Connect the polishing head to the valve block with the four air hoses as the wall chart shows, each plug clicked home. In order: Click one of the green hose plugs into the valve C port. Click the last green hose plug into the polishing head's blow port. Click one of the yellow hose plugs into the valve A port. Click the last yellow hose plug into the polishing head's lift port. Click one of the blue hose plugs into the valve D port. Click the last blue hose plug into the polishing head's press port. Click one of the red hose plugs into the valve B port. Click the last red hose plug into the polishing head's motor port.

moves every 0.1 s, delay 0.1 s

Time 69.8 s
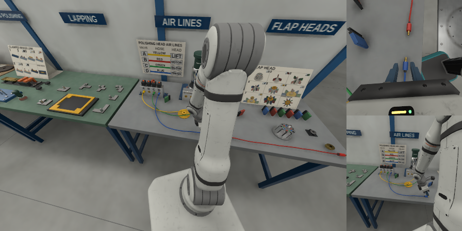C548 R554658357548588500496503400033e525523311 E485548

hold
hold
R499505499500505500500
R499511499500510500500
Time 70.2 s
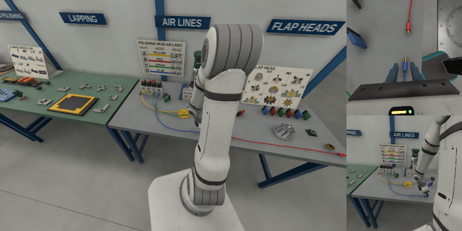C548 R554658357547588500495503400033e525524312 E485548

R499515500499509500500
R499516501499506500500
R500513500
R500509500
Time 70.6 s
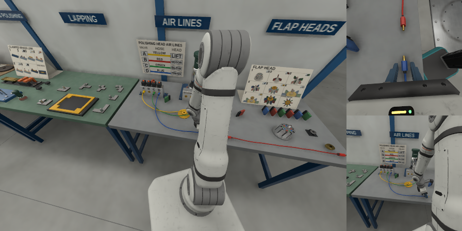C548 R554665357547588494483502401033e525527320 E485548

R500505499
hold
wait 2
R500499500500500500468
hold
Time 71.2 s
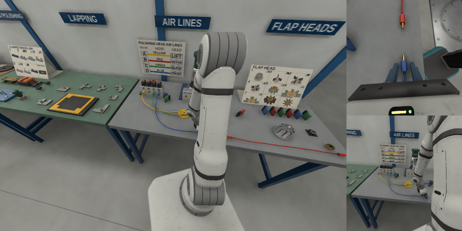C548 R554667357547588494483502401033e525529322 E485548

hold
hold
hold
R500500500
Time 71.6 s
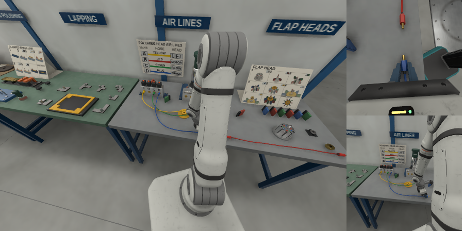C548 R554666357547588494483502401017e525529322 E485548

R500495501500499500500
R499485503500496500500
R498480507500492500500
R497480511500487500500
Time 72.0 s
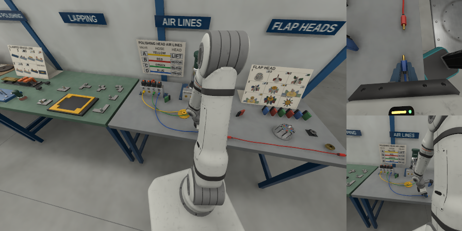C548 R553664357547588495486502401017e525527319 E485548

R496483517500484499500
R494485522500482499500
R494486525500481500500
R494486526500481501500
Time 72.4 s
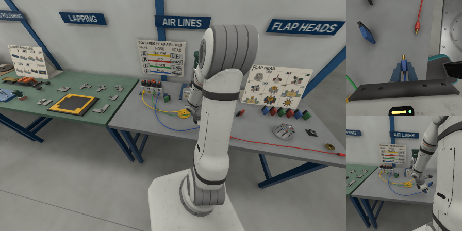C548 R551656364548588506508502400017e524524313 E485548

R493485527501482500500
R492485528501482500500
R492486529500481500500
R493487530500481500500
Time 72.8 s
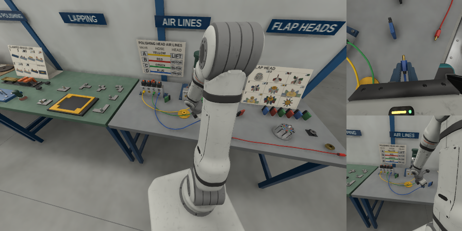C548 R548650376544588519535502406017e523522310 E485548

R493489532500481500500
R491490533500481500500
R490492535500482500500
R489495538501482500500
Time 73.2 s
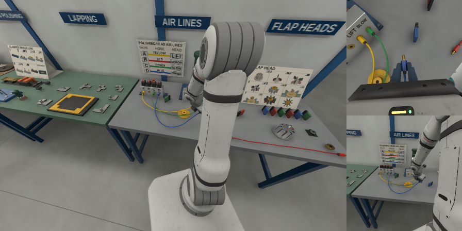C548 R545645389537588530560502420017e524523310 E485548

R489498541501481500500
R488501544500481500500
R487503545500481500500
R487506545500481500500
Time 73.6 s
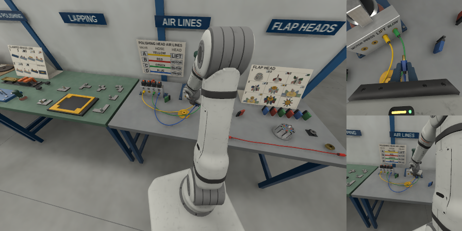C548 R540644406528588539579502439017e524526317 E485548

R489507541501481500500
R491507535501481500500
R493510528500482500500
R495516522500484500500
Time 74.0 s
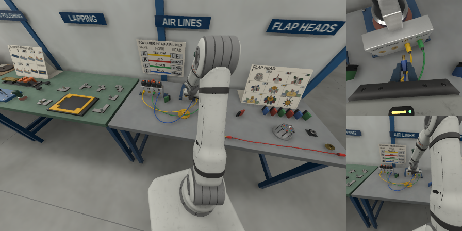C548 R535647424516588545593502463017e525532328 E485548

R497519515500488500500
R499518509500493501500
R500512504
R500506501
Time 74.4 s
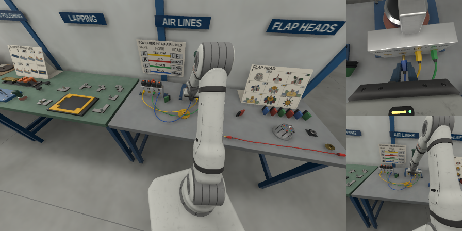C548 R533654431508588547598502480017e526538335 E485548

R500501500
hold
hold
R500500500
R500500501
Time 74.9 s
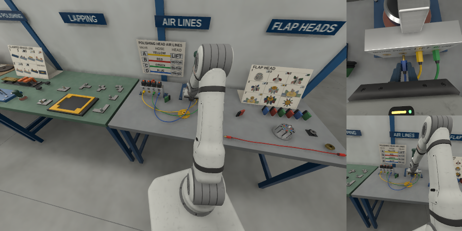C548 R533656431507588547598502480017e526539336 E485548

R500500503
R501500505
R501500506
R501500506
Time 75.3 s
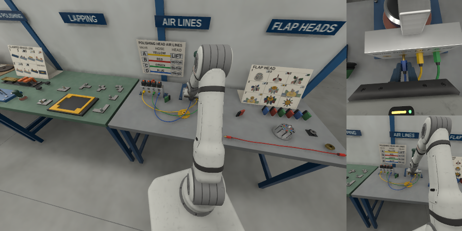C548 R533656433507588547598502480017e527539337 E485548

R502500506
R502500506
R502500507
R502501508
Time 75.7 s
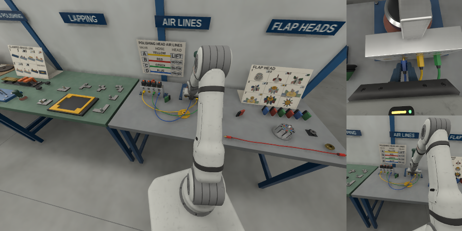C548 R534656435507588547598502480017e527540338 E485548

R502501508
R502501509
R503501511
R503501511
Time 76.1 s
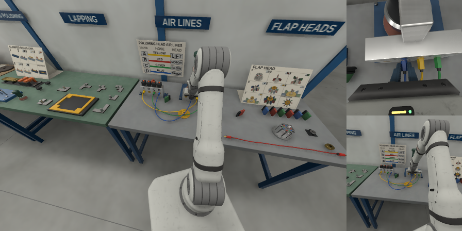C548 R534656437507588546598502480017e527541340 E485548

R500501501500500500500
R500501501501500500500
hold
hold
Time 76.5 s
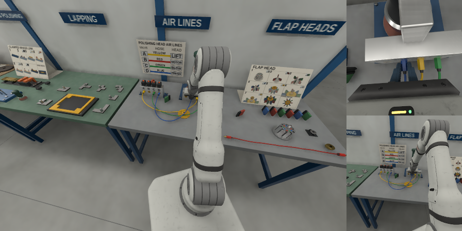C548 R534656437507588547598502480017e527541339 E485548

hold
hold
R500500500
R500500499
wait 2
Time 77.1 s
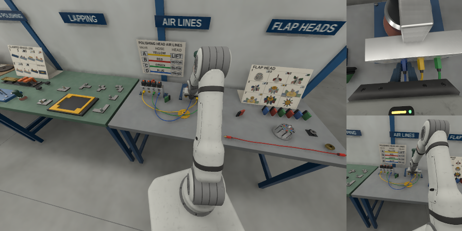C548 R534656436507588547598502480017e527541339 E485548

R500500499500500499516
hold
R500500499500500500500
R500500499
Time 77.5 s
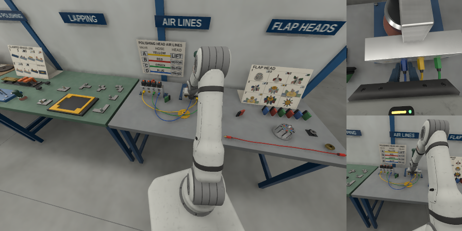C548 R534656436508588547598502480025e527541339 E485548

hold
hold
R500494498
R499483495
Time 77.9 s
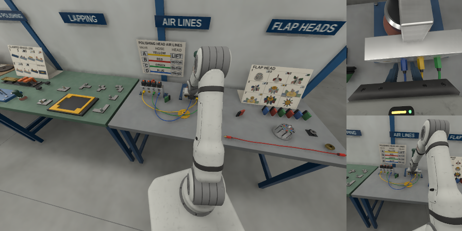C548 R534656436508588547598502480033e527541339 E485548

R499474488500496500500
R499472478500490500500
R505477470500486500500
R513487467500484500500
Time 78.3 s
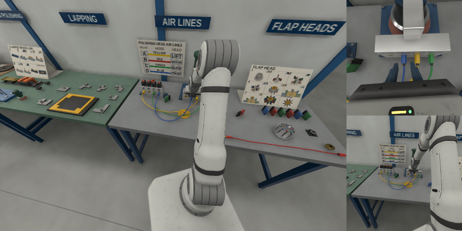C548 R533646429503588548599502490033e527535331 E485548

R519495467500483500500
R522499468500483500500
R523499468500483500500
R524500466500482500500
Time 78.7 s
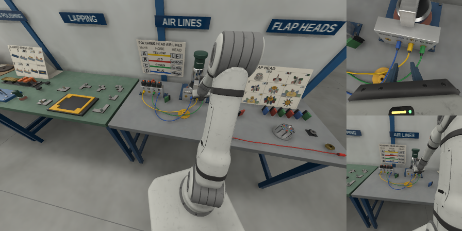C548 R542643415492588547599502514033e533528321 E485548

R525501464500481500500
R526501462500480499500
R526500462500480499500
R526500462499480500500
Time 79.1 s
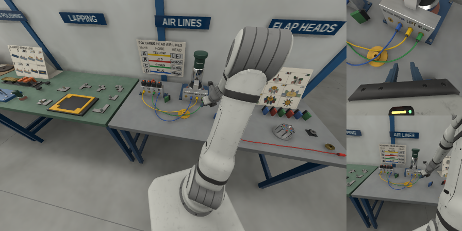C548 R552644399479588544591501540033e540525313 E485548

R526501462499480500500
R526500462499480499500
R527500461500481499500
R527500461500481500500
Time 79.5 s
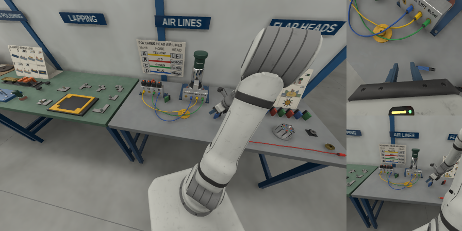C548 R563643383468588535576501565033e546524307 E485548

R527500461499481500500
R527501462499480500500
R527503461499480499500
R527510462499480499500
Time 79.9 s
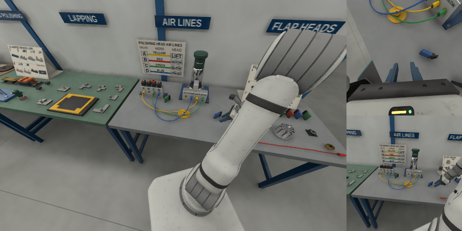C548 R575644366459588526555501584033e553525303 E485548

R525517463499481500500
R521524469499482500500
R516527476499483499500
R510525485499487499500
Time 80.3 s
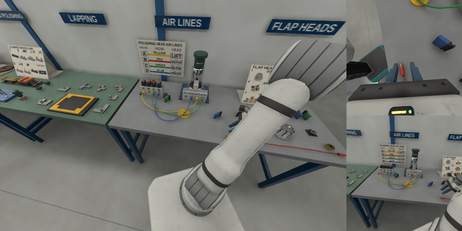C548 R585651351454588513531502595033e563528304 E485548

R506519492500491500500
R503510497
hold
R499500500
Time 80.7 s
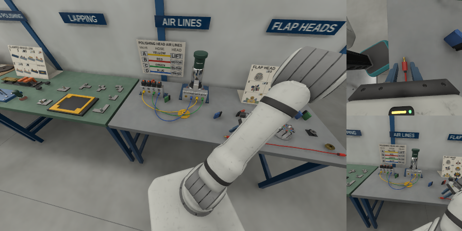C548 R587658348453588508520501598033e569533307 E485548

hold
R500501500
R501506500500498499500
R501512500
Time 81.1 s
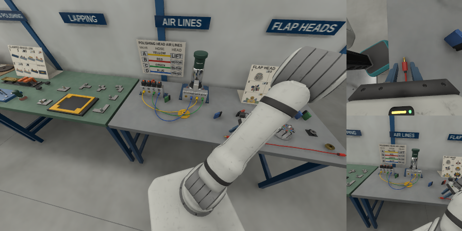C548 R587658348453588508520502598033e569533307 E485548

R501516500499498500500
R501516500
R500513501
R499509500
